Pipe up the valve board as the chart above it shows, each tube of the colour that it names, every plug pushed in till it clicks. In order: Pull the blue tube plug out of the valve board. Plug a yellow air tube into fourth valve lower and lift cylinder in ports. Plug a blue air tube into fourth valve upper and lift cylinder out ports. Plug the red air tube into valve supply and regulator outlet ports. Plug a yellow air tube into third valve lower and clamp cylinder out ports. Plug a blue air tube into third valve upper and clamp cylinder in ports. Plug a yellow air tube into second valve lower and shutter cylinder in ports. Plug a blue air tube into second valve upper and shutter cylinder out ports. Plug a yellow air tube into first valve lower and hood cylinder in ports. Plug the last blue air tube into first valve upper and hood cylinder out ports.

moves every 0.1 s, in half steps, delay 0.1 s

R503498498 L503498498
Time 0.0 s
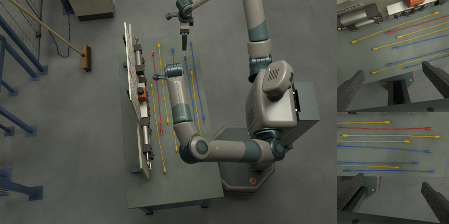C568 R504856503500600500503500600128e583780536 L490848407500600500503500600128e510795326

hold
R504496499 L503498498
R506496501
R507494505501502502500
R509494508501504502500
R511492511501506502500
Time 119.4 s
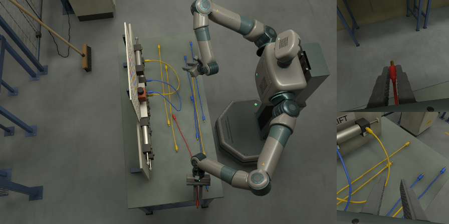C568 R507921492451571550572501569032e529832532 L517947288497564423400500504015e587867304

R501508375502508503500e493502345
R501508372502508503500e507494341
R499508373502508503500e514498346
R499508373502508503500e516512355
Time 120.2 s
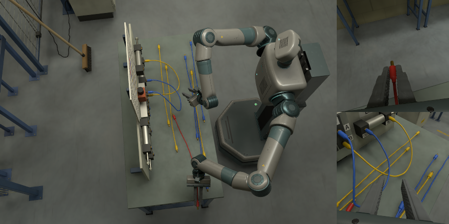C568 R506924452455567558579500562039e532835489 L517949287497564423400500504015e588868304

R502520389502508503500
R502538412502508503500
R500556439502506503500
R502576468
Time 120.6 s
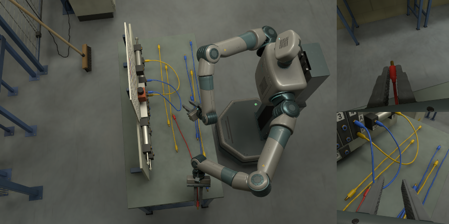C568 R506930433458565563582499557038e537846466 L517949287497564423400500504015e588868304

R502590486501504502500
R502600499
R501598502500504503500
R502570503
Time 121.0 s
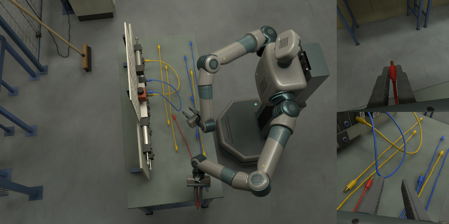C568 R506946431459565564584499555038e536859461 L517949287497564423400500504015e588868304

R502536503
hold
hold
hold
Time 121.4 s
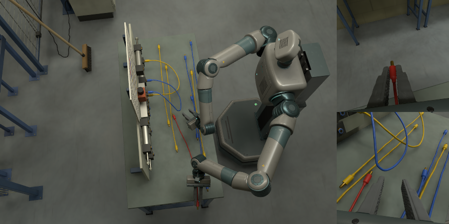C568 R506951431458564564584500554038e536862460 L517949287497564423400500504015e588868304

hold
hold
hold
R502498506 L502496506
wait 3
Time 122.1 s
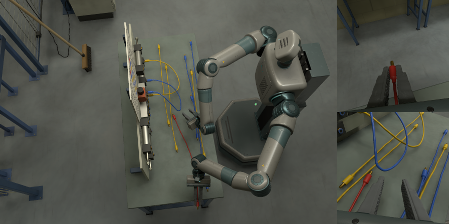C568 R506951431458564564584500554038e536862460 L517949287497564423400500504015e588868304

hold
R496518501500500500494
R488536501500498500492e495548494
R476546499e493562498
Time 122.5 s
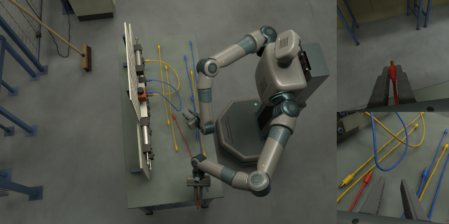C568 R505953431458564564584500554030e536864460 L517949287497564423400500504015e588868304

R461540495e493566498
R447526491500498500500e498558494
R434514488e499558496
R428506486e501560494 Le498504501
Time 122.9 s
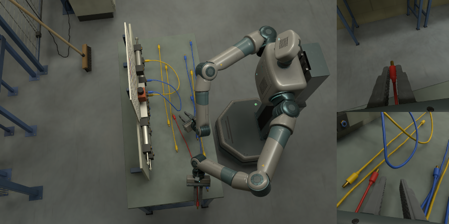C568 R497959429458564564584500555030e535874460 L517949288497564423400500504015e588868304

R428502486e503564495 Le498504501
R447500491e505548493
Re503532495
hold
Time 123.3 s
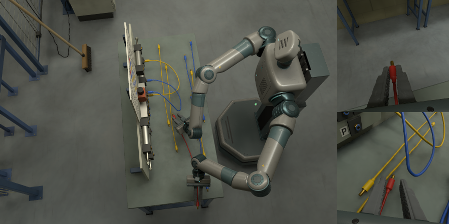C568 R488960427459565564584499555030e535881460 L517949287497564423400500504015e588868304

L502498503
hold
hold
R499508511
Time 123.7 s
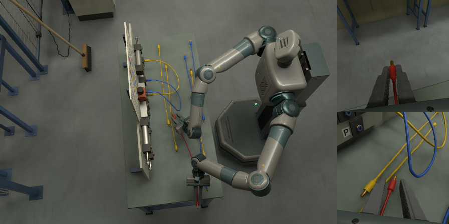C568 R487960427458564564583500555030e535882460 L517949288497564423400500504015e588868304

R495518519
R498520520
R502516516
R510508513
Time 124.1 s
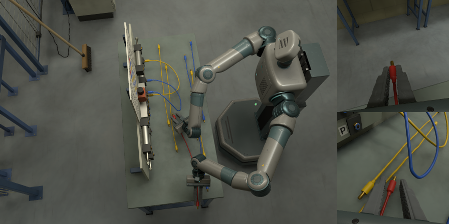C568 R486962429458564564583500555030e534883462 L517949288497564423400500504015e588868304

R516502513
R518498514
R518498514
R517498512
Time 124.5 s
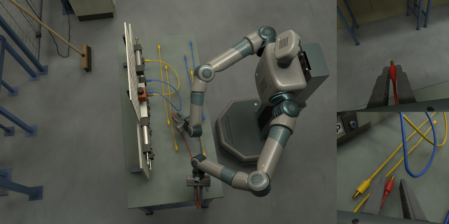C568 R488963431457564564583500556031e533883463 L517949288497564423400500504015e588868304

R513500510500502500497
hold
R502504503
R501510502500500500500
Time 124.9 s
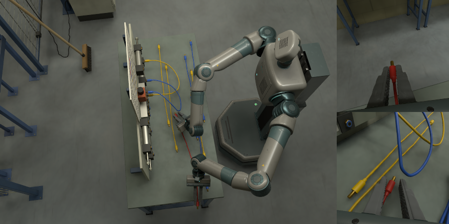C568 R490963432458564564583500555028e532883465 L517949288497564423400500504015e588868304

R501518502
R501514502
hold
hold
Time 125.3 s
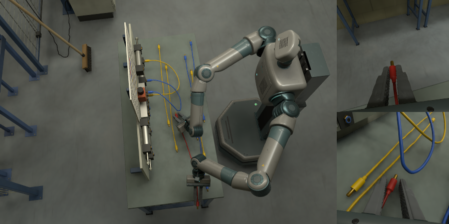C568 R490966432458564564583500555027e533884464 L517949288497564423400500504015e588868304

R501500502500500500473
hold
hold
hold
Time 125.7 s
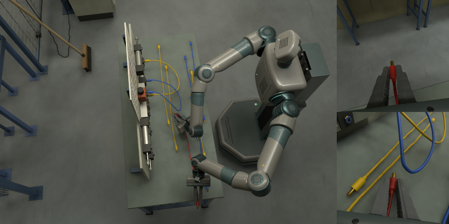C568 R490966432458564564584500555015e533885464 L517949288497564423400500504015e588868304

hold
hold
hold
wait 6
R529494505497494500500 L509488511
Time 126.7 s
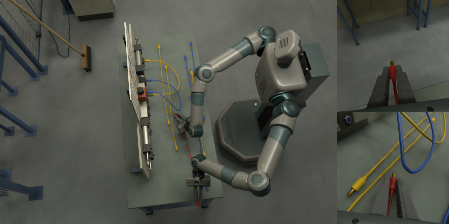C568 R490966432458564564584500555014e533885464 L517949288497564423400500504015e588868304

R556486507497488500500 L516480520
R576476509500482500500 L521474527
R577466508500482500500 L524474527501502502500
R566452506502482499500 L519478524501508502500
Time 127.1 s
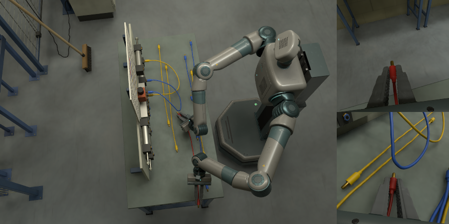C568 R496965432454564561580501560014e531881467 L519947290497564423400500504015e589867304

R549438504500480500500 L512482521501514502500
R529418511500478500500 L502480529502522503500
R513402520500476500500 L495476542502530503500
R502388534500476500500e496380547 L488464568504536505500
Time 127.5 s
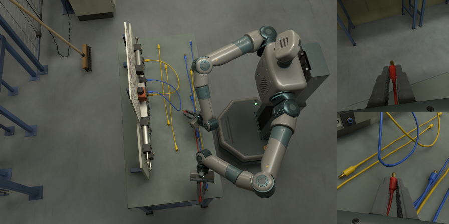C568 R505954433446564554571501571014e529868472 L521943294489565425401499513015e594866301

R496382547502474499500e501370556 L485452594504540505500
R492380557500474500500e503368572 L482442613505540506500
R492382565500474500500e515360577 L481438624505540506500
R491382566500474500500e521366588 L480436630504540505500
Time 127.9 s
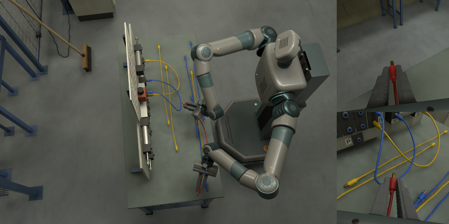C568 R505937439439564546561501580014e529851480 L518937307473566430405496532015e596864301

R492382567502474499500e524378598 L480434630504542505500
R491382566502474499500 L482434632505542503500
R489386567500474500500 L480438633505542503500
R484398566501474502500 L473446633504538505500e457460529
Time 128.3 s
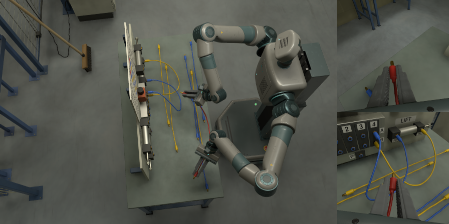C568 R503915451432564534545500589014e533826502 L514925331454567442418492556015e592857304

R475416565501476502500 L466458634504538505500e444462542
R465436566501478502500 L457470636504534505500
R457452565500478500500 L450480636504534505500
R452462566500478500500e505506626 L445488637505532503500
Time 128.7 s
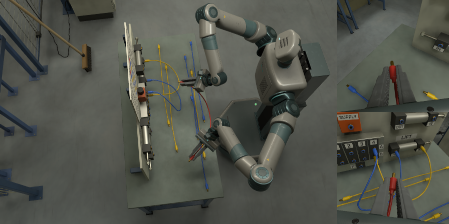C568 R499903461428564526534500594014e536819517 L509919350442566453430489570015e584852309

R451468567498478501500 L445490637505532503500
R449470568498480501500 L444492639504532505500
R449470568500480503500 L445492637504532505500e428490567
R450470565501480502500 L445492637504532505500e432488569
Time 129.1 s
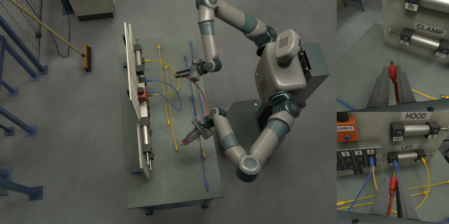C568 R490897471425564516522501598014e537820538 L500918373433566465444486582015e571849319

R450470565501480502500 L447492639504532505500e434488572
R450470565500480500500 L447492639504532505500
R450470565498478501500 L445494637504532505500
R451474564498480501500 L446502635504532505500
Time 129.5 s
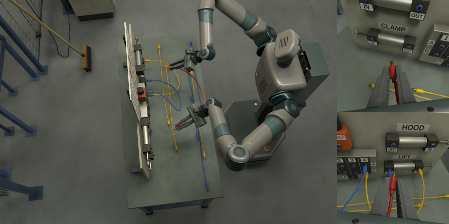C568 R481893482423564508510500599014e542822557 L490917395427565479460483590015e559847332

R455480563498480501500 L448512630504530505500
R459490558500482500500 L447532623505528503500e444530572
R462498555501484502500 L448550615505524503500
R466504550501486502500 L448566605502522503500
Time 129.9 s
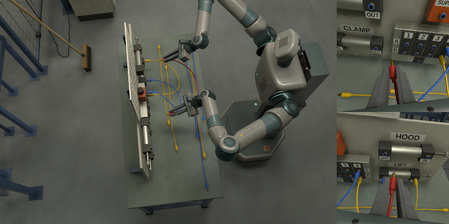C568 R472889494423564497497501600014e550829576 L479920420423563495477481595015e547851347

R471506544498488501500 L449576594502520503500
R474506528498490501500e514520530 L448580576502516503500
R478502515e505512516 L448580556
R484500500 L446578535501506502500
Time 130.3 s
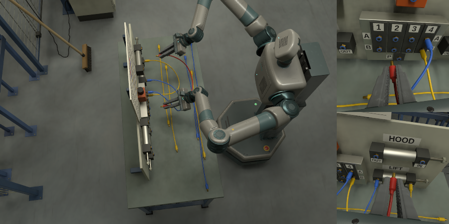C568 R467891500423564492491501600014e552833582 L471931434422563503487480597015e541858355

R488498491500498500500 L449576520
R491498489 L453572509
L464564506
R501498494 L476542501
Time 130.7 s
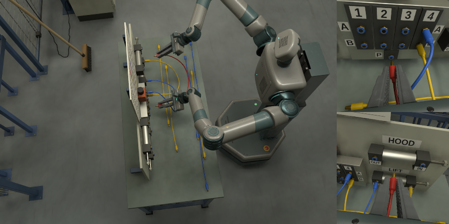C568 R464891500423563491489501599014e552833582 L461945440422562505489479597015e537871362

hold
L499504498
hold
hold
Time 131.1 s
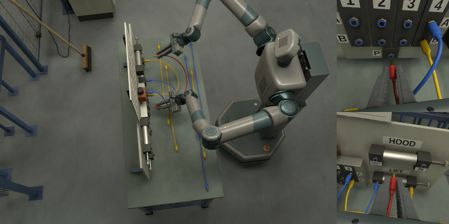C568 R464891499423563491489501599014e551833582 L459949440422562505490479597015e536873363

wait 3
R503498495 L502498496
L503498495
hold
hold
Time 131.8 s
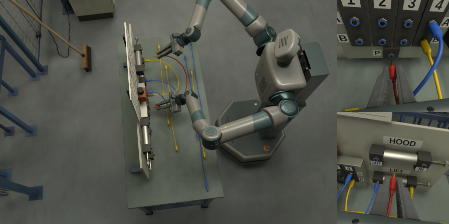C568 R464891499423563491489501599014e551833581 L459949440422562505489479597015e536873362

R503496498 L502498499
hold
hold
L494500499500502500500
L486500498502502499500
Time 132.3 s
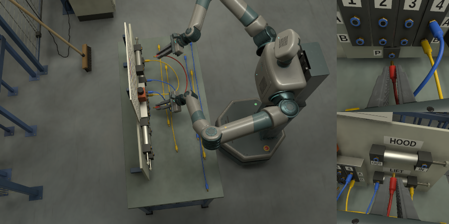C568 R464891499423563491489501599014e551833581 L459949440422562505489479597015e536873362

L482500499
L483500498
L486498498
L486498498
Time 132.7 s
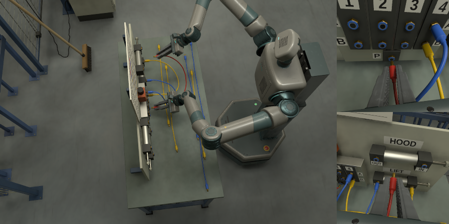C568 R464891499423563491489501599014e551833581 L456950440422563506490479597015e536873363

L485498497
L485498497
hold
L493496498
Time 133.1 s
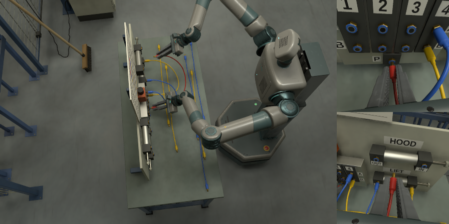C568 R464891499423563491489501599014e551833581 L453950439423563506490479597015e536873363

hold
hold
hold
L488496497
L479496496
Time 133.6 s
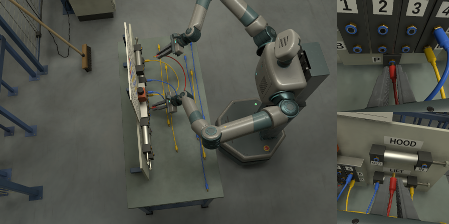C568 R464891499423563491489501599014e551833581 L453950439423563506490479597015e536873364

L473496495
L473496495e496496514
R502500499 L473496495e496498514
L479496496500500503500e498500507
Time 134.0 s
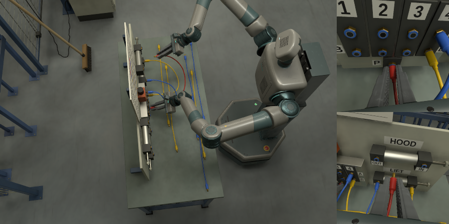C568 R465890499423563491489501599014e551833581 L450950439423564506490479597015e536873364

hold
hold
hold
hold
L493496498
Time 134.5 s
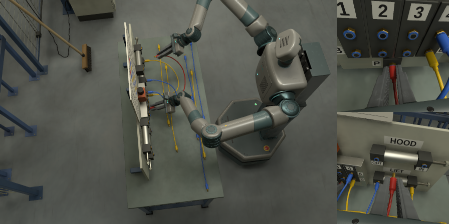C568 R465891499423563491489501599014e551833581 L450950439424564506490479597015e535872365

L504496499
hold
L506496501500500503510
L504496499500500503509
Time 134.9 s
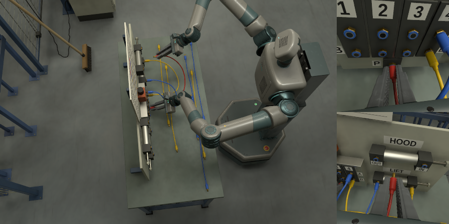C568 R464891499423564491489501599014e551833581 L450950439423563506490479597015e535873364

hold
hold
L506494498
R502498496 L525480496
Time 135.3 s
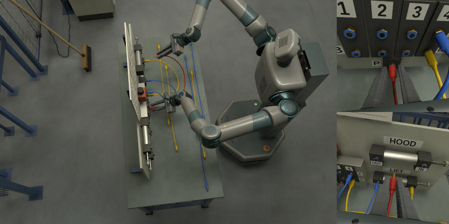C568 R464891499423563491489501599014e551833581 L451950439422563506490479597024e535873364

R504498492 L549460494
R505496481 L568442492
R507496467 L578430492499498498500
R508496448 L583422488499496498500
